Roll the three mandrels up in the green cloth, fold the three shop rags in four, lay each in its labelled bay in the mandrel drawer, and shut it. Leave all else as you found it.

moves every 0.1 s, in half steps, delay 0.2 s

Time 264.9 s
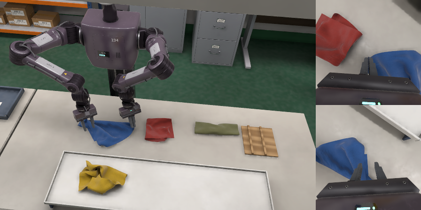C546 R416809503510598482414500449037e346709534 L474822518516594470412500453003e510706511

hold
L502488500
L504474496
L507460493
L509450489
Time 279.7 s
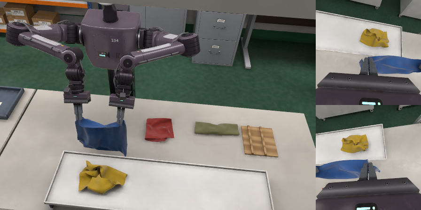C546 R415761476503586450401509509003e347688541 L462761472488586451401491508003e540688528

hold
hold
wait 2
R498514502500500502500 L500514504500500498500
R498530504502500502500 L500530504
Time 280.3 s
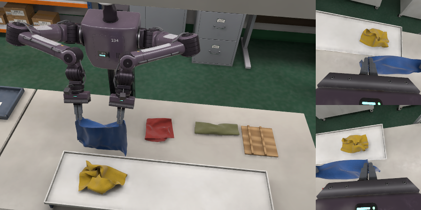C546 R415761476503586450401509509003e347688541 L462761472488586451401491508003e540688528

R498544516504500502500 L501546514504502498500
R497552528506500501500 L501554528506502497500e493512489
R496546541508500501500 L500546542508500497500
R497534549508500499500 L499534550508500497500
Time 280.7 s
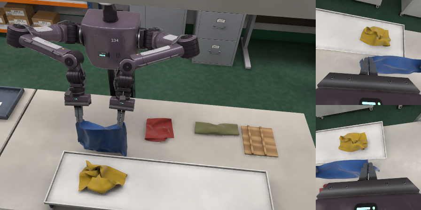C546 R415770479502588452401507509003e347691539 L462771475489588454401492509003e539691526

R498532557510500499500e492508503 L498532559510500499500
R498534562512498499500e492508503 L496532561512500499500
R498534560510498499500e490512501 L496532561512502499500
R498536559510500499500 L498534560510502499500
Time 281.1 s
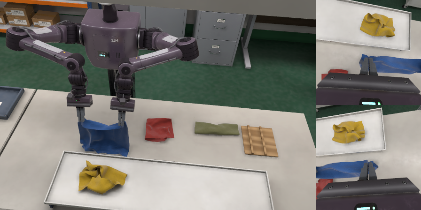C546 R414777489502591458401507509003e345693540 L462778485490591459401493508003e538693525

R500538558512500499500 L500538560510500499500
R502538560512500499500 L502538558512500499500
R502538560512498499500 L502538558512502499500
R502538558512498499500 L504538558512502499500
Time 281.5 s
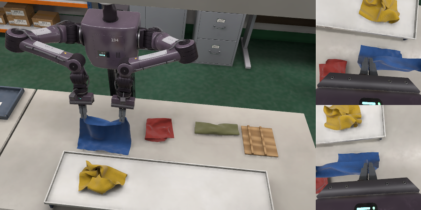C546 R414785502503594466401507509003e344697539 L462786498491594467401493508003e537695523

R504540558512500499500 L504538558512500499500
R506540558512500499500e509516489 L504538558512500499500e491516491
R506540558512498499500 L503540556512502499500e491516491
R505538556510498499500 L503538556510502499500e491520489
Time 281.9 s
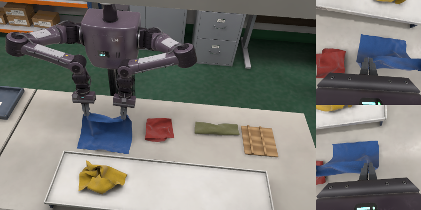C546 R415795516505597475401507509003e344701538 L463796512491597477401493508003e535699521

R505530546508500499500 L503532546508500499500e493520491
R501522532506500501500 L501522532506500499500e495516492
R500512518504500500500 L500510516504500500500e498508496
L501502506
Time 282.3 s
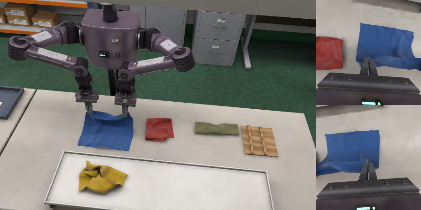C546 R416802526505598482401507509003e345705536 L463803521492598483401493509003e533703519

hold
hold
R500498502
hold
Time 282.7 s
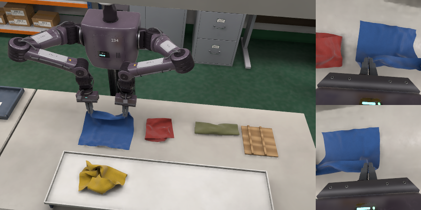C546 R416803526505598482401507509003e345705536 L463803522492598484401493509003e533703519

L500500502
hold
R500498500
hold
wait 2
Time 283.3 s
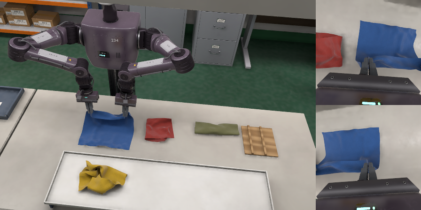C546 R416803526505598482401507509003e345705536 L463803522492598484401493509003e533704519

R499502494 L499502492498500500500
R496508484498500502500 L498506482
R493514475 L497510472498500500500
R492518465496500502500 L496512464498500498500
